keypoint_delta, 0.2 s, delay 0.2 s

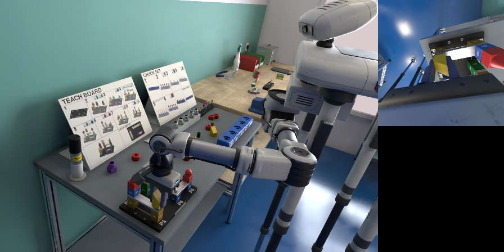R -24 603 621, 0 100 0, -87 0 50, 27. Base. Camera 1579, 6 47 88, 99 -12 0

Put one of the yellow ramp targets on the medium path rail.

R500511500517500491484500510
